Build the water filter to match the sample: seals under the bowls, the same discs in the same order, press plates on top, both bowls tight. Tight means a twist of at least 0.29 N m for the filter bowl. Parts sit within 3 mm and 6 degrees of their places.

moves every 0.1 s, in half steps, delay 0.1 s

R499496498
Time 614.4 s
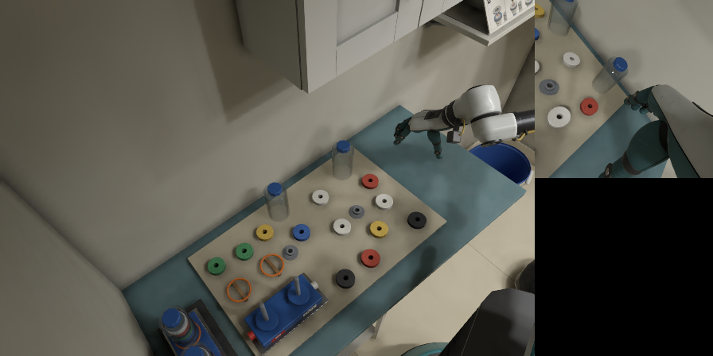C553 R576723435500600500417500555096t515488623i521606624m504606625r487607622l472604602e677672406

R499492498
R499480496e501484497
R499466496e501458496
R499452496e500438494
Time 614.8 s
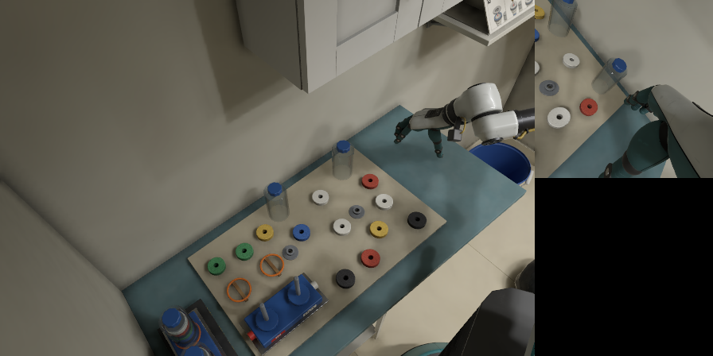C553 R576721435500600500417500555096t515488623i521606624m504606625r487607622l472604602e677671406

R499446496e499432492
R497454499e498442494
R497464499e499456496
R497470499500500500500e500466500
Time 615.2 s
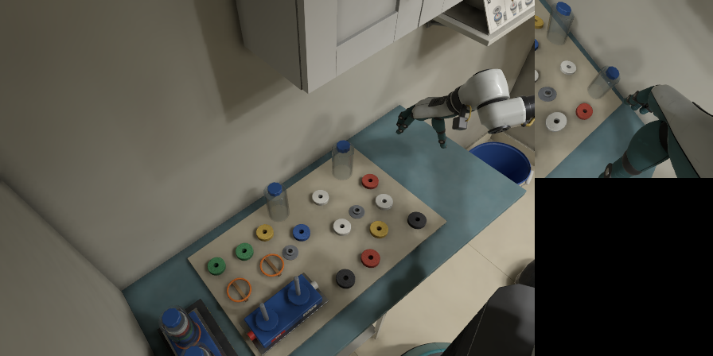C553 R576711434500600500417500555096t515488623i521606624m504606625r487607622l472604602e676656403

R497466499e500462500
R497460499e499454498
R497460497e499456498
R497464497e500460500
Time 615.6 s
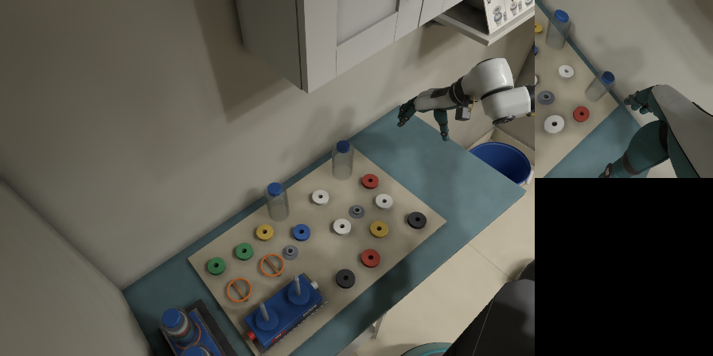C553 R576704435500600500417500555096t515488623i521606624m504606625r487607622l472604602e676645402

R497458499e500456500
R497456499e500454500
R499458498e500456500
R499456498e500454500
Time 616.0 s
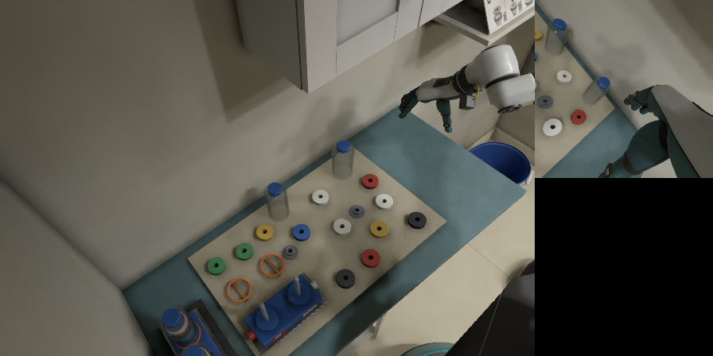C553 R576696434500600500417500555096t515488623i521606624m504606625r487607622l472604602e675634402

R497456499e500456500
R497466497e501466504
R497480497e502482506
hold
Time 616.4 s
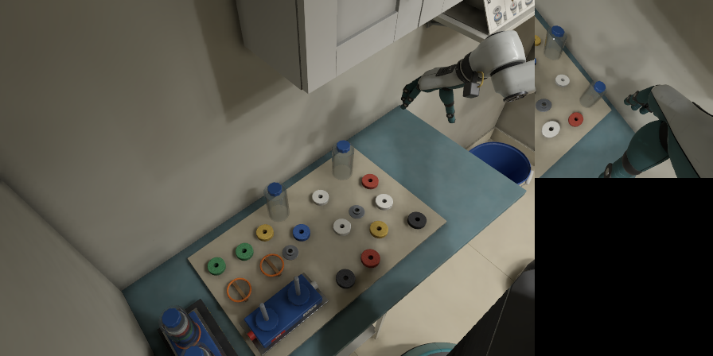C553 R576688435500600500417500555096t515488623i521606624m504606625r487607622l472604602e674624401

hold
hold
hold
hold
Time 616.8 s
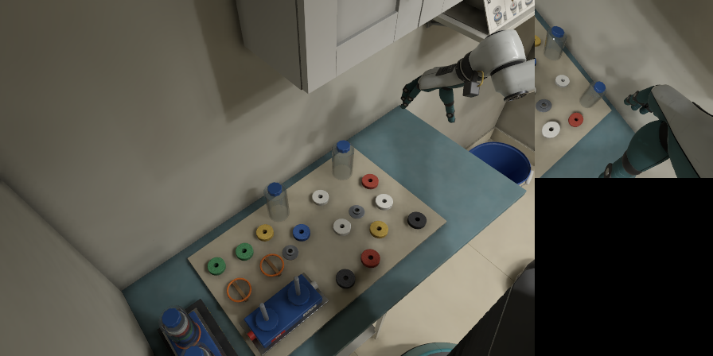C553 R576688435500600500417500555096t515488623i521606624m504606625r487607622l472604602e674623402

hold
R499494498
R501494504
R501494510501502502500
R503492516501504504500
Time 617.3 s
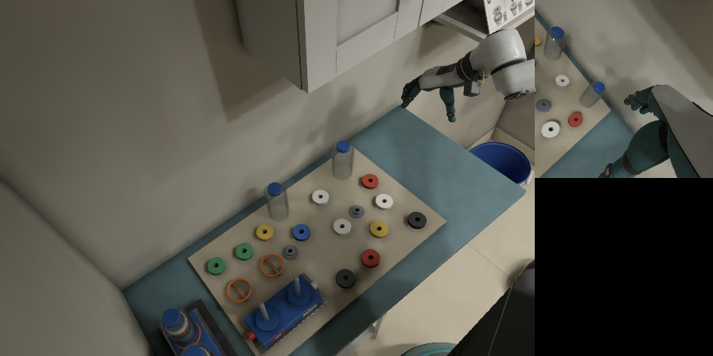C553 R576688435500600500417500555096t515488623i521606624m504606625r487607622l472604602e674623402

R505490522502504506500
R507488529502506506500
R511488534502508506500
R512490538502508508500
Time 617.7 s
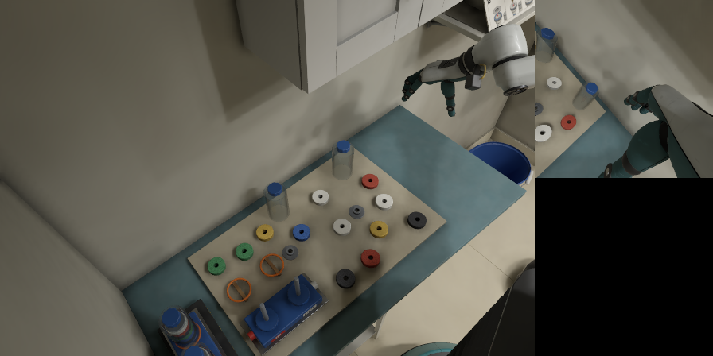C553 R578687440496600501418497558096t515488623i521606624m504606625r487607622l472604602e677629403

R516492543502508508500
R517496547501510508500
R520502548500510506500
R522508548498512507500
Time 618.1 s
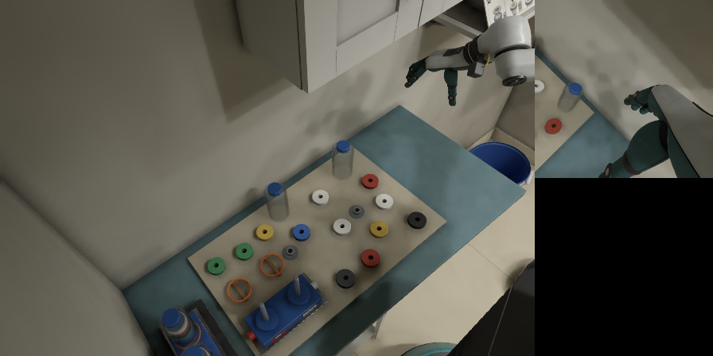C553 R581686450490600502423491563096t515488623i521606624m504606625r487607622l472604602e681640404

R521514546496512508500
R518522542496510508500e493590504
R516530541494510506500e487590504
R512540536491510505500e480594502
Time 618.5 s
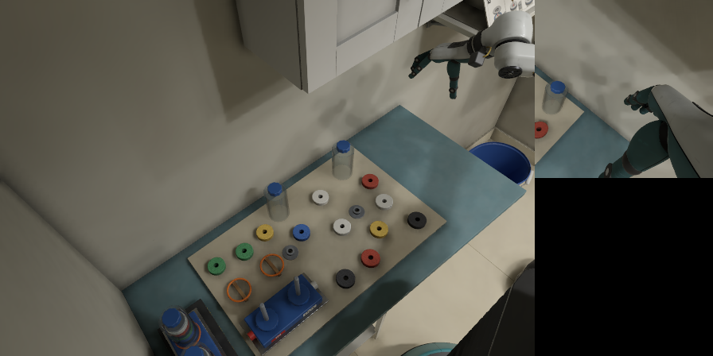C553 R585689460485599500428489569096t515488623i521606624m504606625r487607622l472604602e681657406

R506542530489506506500
R496556520487504504500
R487560513488502502500
R476560504488496502500
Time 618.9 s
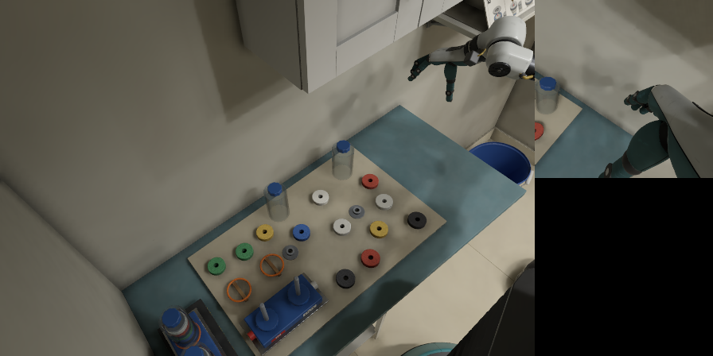C553 R587699466481598493433492573096t515488623i521606624m504606625r487607622l472604602e675676406

R467562494488492502500
R456558487489488499500
R446554478491484499500
R435550469492478501500
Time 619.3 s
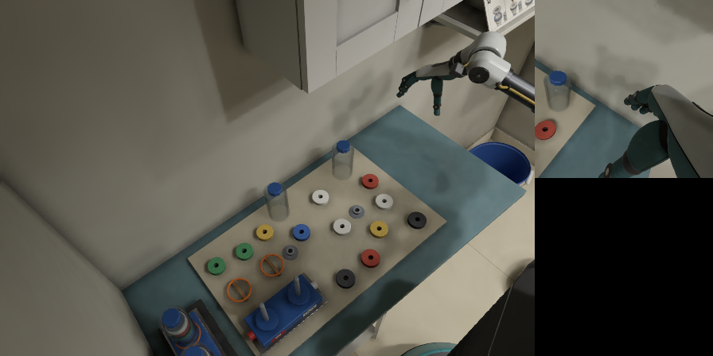C553 R580713466481597483429498570096t515488623i521606624m504606625r487607622l472604602e661693404

R429544462494474500500
R422534456496472499500
R419528451497470499500
R419522447498470501500
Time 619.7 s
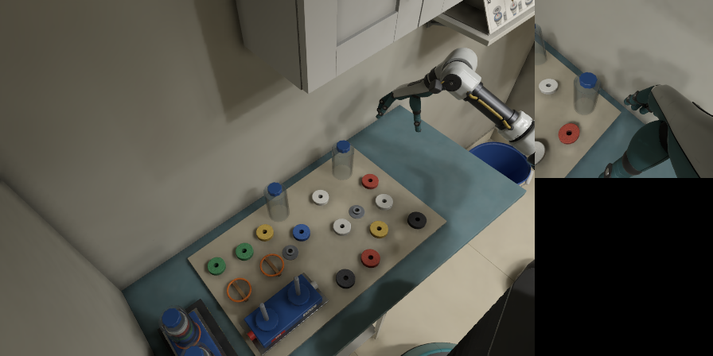C553 R566723458485595474417502556096t515488623i521606624m504606625r487607622l472604602e642704400

R420514442498470501500
R424506441499470503500
R426500440501470502500
R433498444501472502500
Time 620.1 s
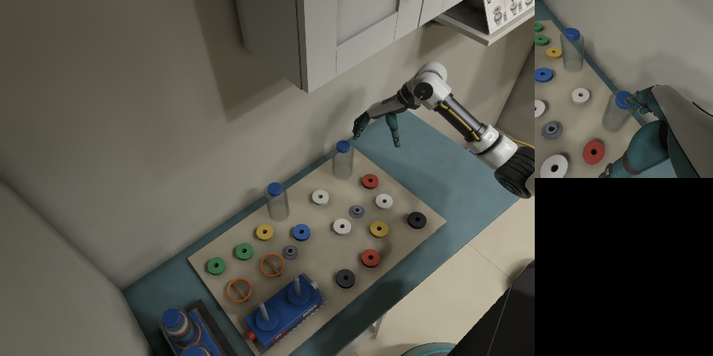C553 R549727446491595470407502536096t515488623i521606624m504606625r487607622l472604602e624707395

R438494445501474502500
R448492450501476502500
R456492456501480502500
R464490461501484502500
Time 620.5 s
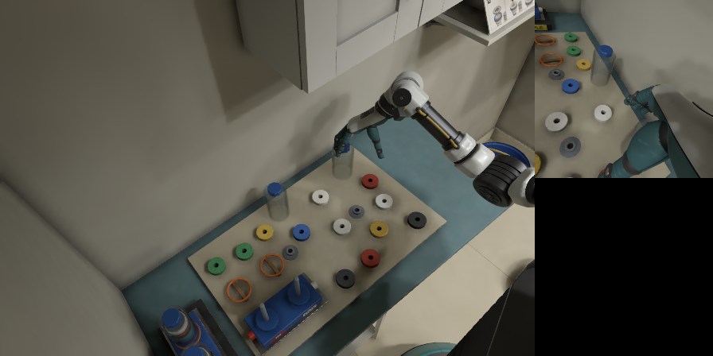C553 R536727435496595469402501517096t515488623i521606624m504606625r487607622l472604602e611706390

R470490468501486502500
R480492477503490501500
R489494485502494499500
R497496490500498500500
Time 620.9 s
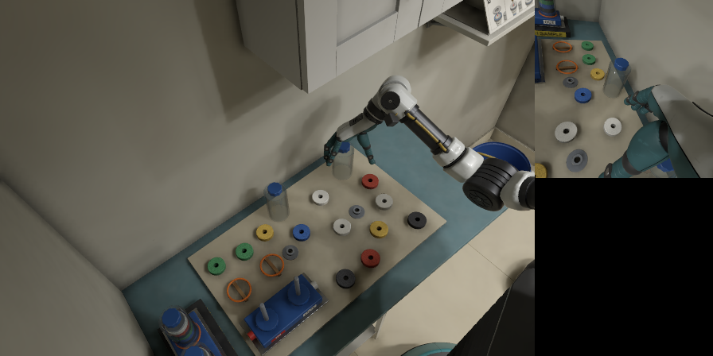C553 R529726429498595469400500507096t515488623i521606624m504606625r487607622l472604602e604705387

hold
hold
hold
hold
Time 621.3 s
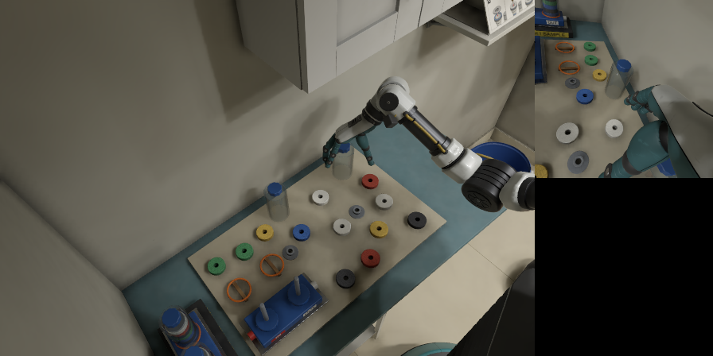C553 R529726428498595469400500506096t515488623i521606624m504606625r487607622l472604602e604705387

hold
R501492496
hold
R501494496
hold
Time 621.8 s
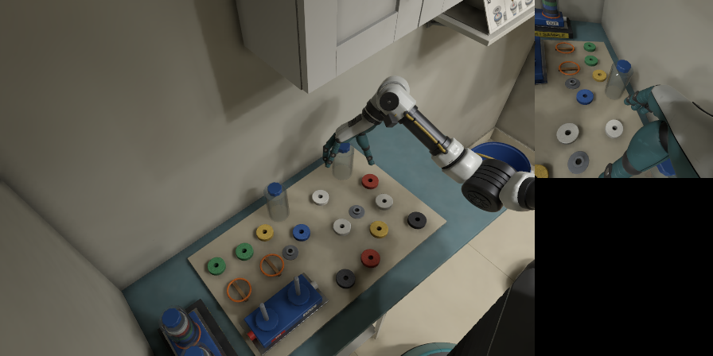C553 R529725428498595469400500506096t515488623i521606624m504606625r487607622l472604602e604705387

hold
B500500502
B503502510
B507505523
B511508536
B514510549
